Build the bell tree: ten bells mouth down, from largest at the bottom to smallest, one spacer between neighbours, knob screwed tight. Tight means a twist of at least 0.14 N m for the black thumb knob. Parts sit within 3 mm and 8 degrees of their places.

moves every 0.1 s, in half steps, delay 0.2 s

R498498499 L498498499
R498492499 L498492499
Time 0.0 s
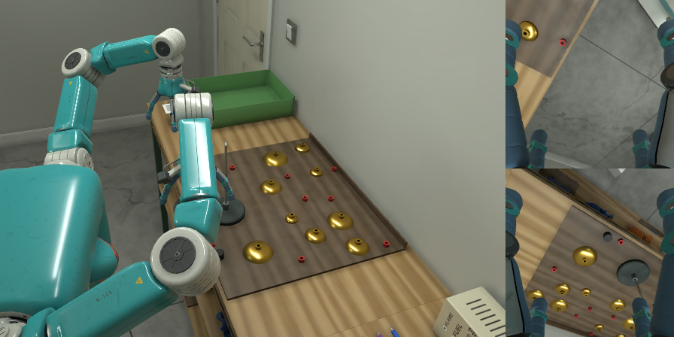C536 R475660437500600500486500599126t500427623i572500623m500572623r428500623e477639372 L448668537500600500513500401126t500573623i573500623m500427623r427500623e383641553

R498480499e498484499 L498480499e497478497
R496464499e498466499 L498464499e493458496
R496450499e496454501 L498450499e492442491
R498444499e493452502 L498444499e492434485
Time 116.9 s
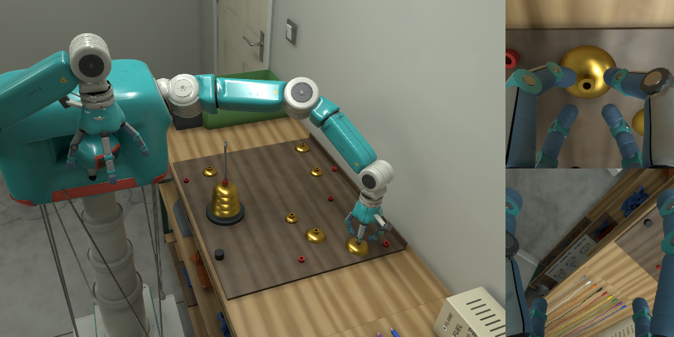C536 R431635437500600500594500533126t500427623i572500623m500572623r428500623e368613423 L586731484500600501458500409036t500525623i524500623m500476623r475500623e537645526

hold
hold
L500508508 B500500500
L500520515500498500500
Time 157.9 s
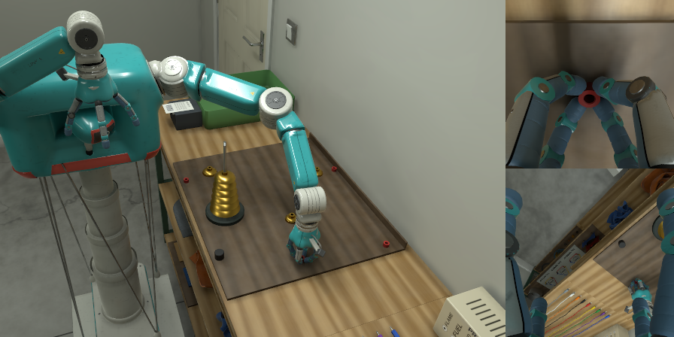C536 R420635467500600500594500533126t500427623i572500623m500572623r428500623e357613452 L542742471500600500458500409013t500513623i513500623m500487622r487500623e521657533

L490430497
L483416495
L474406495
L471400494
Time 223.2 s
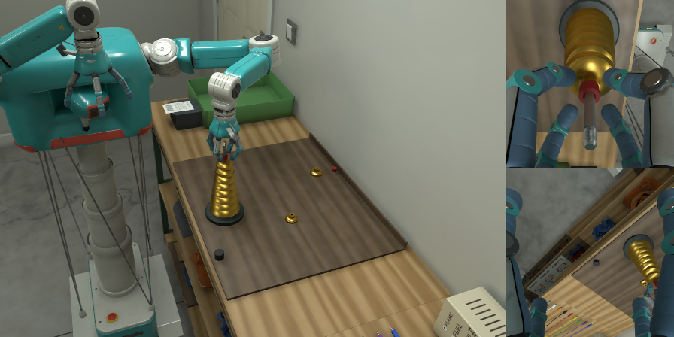C536 R409635499500600500594500535126t500427623i572500623m500572623r428500623e346613484 L485689520499600500458500409035t500524623i525500623m500476623r476500623e513638587

L513426512
L537434529
L558462544
L572498556
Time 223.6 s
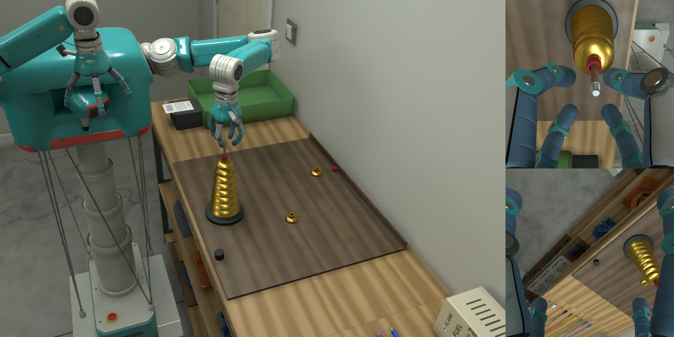C536 R409635499500600500594500535126t500427623i572500623m500572623r428500623e346613484 L487675522499600500458500409035t500524623i525500623m500476623r476500623e513633588

L579524558
L580540556
L576550553
L575552552
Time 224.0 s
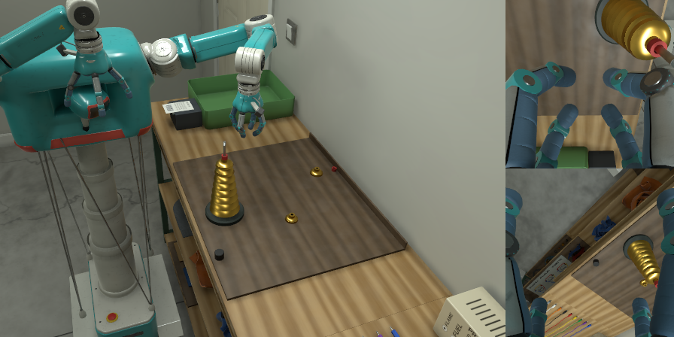C536 R409635499500600500594500535126t500427623i572500623m500572623r428500623e346613484 L503676533499600500458500409035t500524623i525500623m500476623r476500623e510628604

L572552554
L570552553
L571554551
L571554551
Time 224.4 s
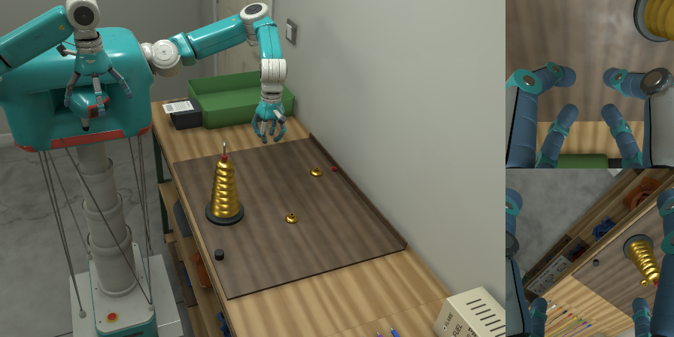C536 R409635499500600500594500535126t500427623i572500623m500572623r428500623e346613484 L519689545499600500458500409035t500524623i525500623m500476623r476500623e507623614

L571552551
L571550551
L571552549
L571552549
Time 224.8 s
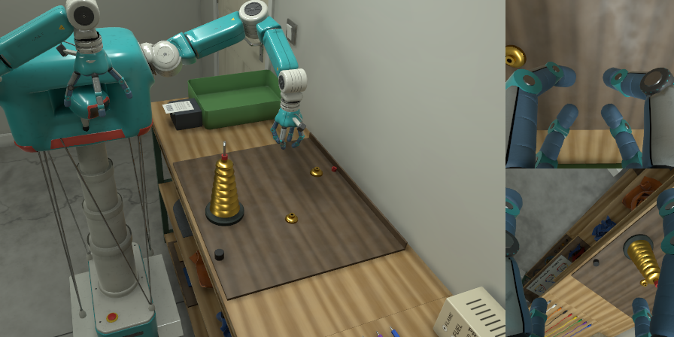C536 R409635499500600500594500535126t500427623i572500623m500572623r428500623e346613484 L535701556499600500458500409035t500524623i525500623m500476623r476500623e505622617

L571552549
L571552551
L567556550
L562558547
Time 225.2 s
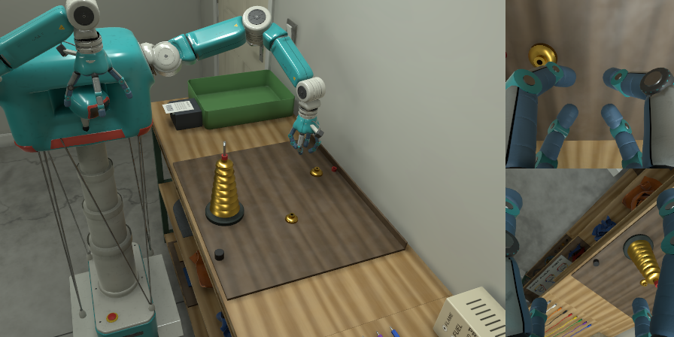C536 R409635499500600500594500535126t500427623i572500623m500572623r428500623e346613484 L551713566499600500458500409035t500524623i525500623m500476623r476500623e507627616

L550556537
L534554526e512540479
L520546516
L510534507
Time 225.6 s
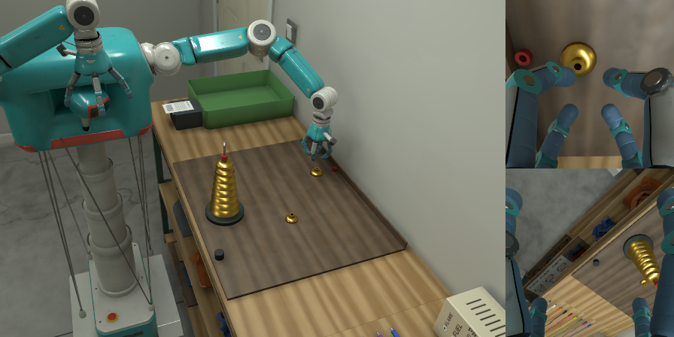C536 R409635499500600500594500535126t500427623i572500623m500572623r428500623e346613484 L563726575499600500458499409035t500524623i525500623m500476623r476500623e511636612

L503520505
L501506502
hold
hold
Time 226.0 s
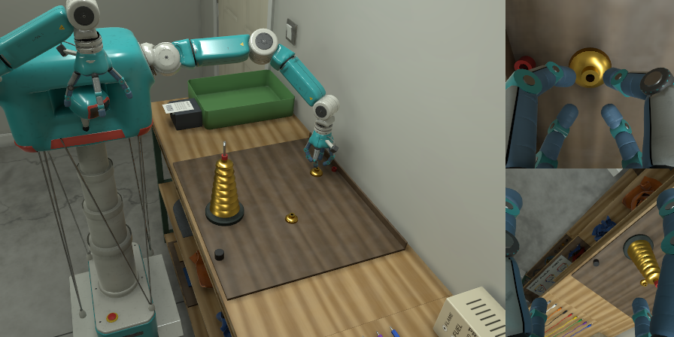C536 R409635499500600500594500535126t500427623i572500623m500572623r428500623e346613484 L565733577499600500458500409035t500524623i525500623m500476623r476500623e512642609

hold
R499498502
L500496500
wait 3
L499516498
L499534498
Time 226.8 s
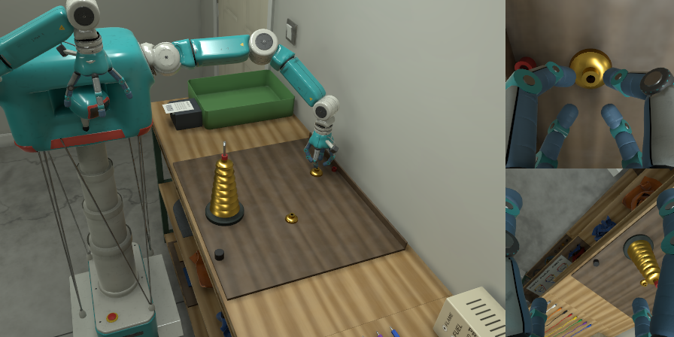C536 R409635499500600500594500535126t500427623i572500623m500572623r428500623e346613484 L565733577499600500458500409035t500524623i525500623m500476623r476500623e512642609

L498532499
L500518500
hold
L499500502
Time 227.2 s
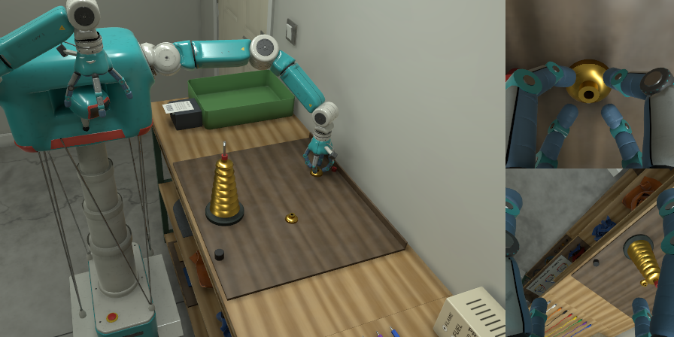C536 R409635499500600500594500535126t500427623i572500623m500572623r428500623e346614484 L565739576499600500458500409035t500524623i525500623m500476623r476500623e513646607

hold
hold
Lt500497500i496500500m500503500r503500500
L498496499t500496500i495500500m500504500
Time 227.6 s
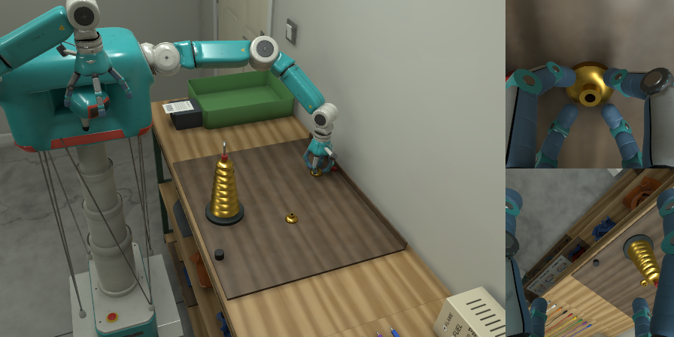C536 R409635499500600500594500535126t500427623i572500623m500572623r428500623e346613484 L565740576499600500459500409035t500524623i525500623m500476623r476500623e513647607

Lt500496500i495500500r504500500
L498498501t500496500i495500500m500504500r504500500
Lt500496500i495500500m500504500
L499498502t500496500i495500500m500504500r504500500
Lt500496501i495500500m500504501r504500501
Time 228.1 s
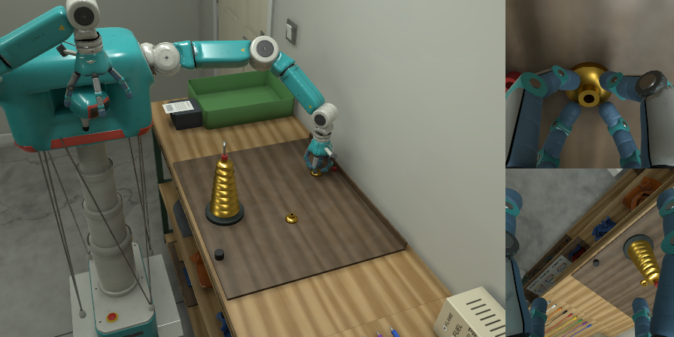C536 R409635499500600500594500535126t500427623i572500623m500572623r428500623e346613484 L565740576499600500458500409027t500520623i520500623m500480623r480500623e513647607

L499500502t500496500i495500499m500504500r504500500
Lt500495500i494500500m500505500r505500500
Lt500495500i494500500m500506500r506500500
L498498499500500500500t500500499i494500500m500506500r501500500
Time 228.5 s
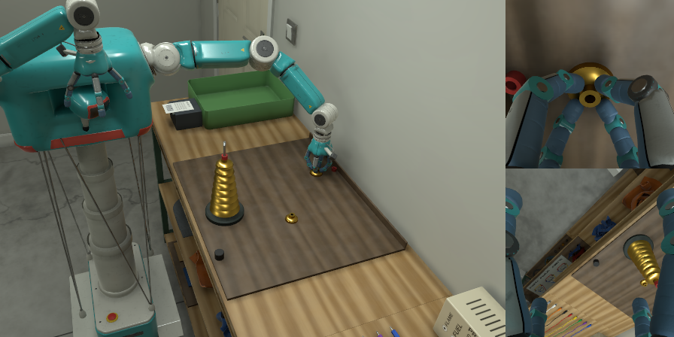C536 R409635499500600500594500535126t500427623i572500623m500572623r428500623e346613484 L565740576500600500459500409018t500515623i515500624m500483624r483500623e513647607

L498494501t500500499i499500499m500508499r500500499
L496482499m500509498
L496466499t500495498i493500497m500506497r508500497
L488444492t500490496i488500495m500509494r513500495
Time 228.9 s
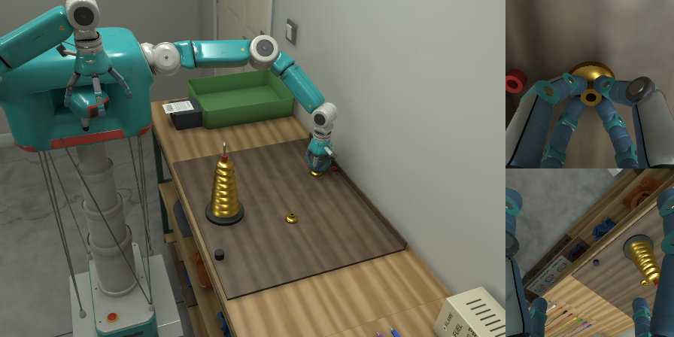C536 R409635499500600500594500535126t500427623i572500623m500572623r428500623e346614484 L565740576500600500458500409015t500514624i512500625m500486625r484500624e513647607

L476430483t500487494i484500492m500513491r517500492
L458426471i485501492m500514492r516501492
L442428463i485501492r515501492
L435430459t500489495i485501492r515501493
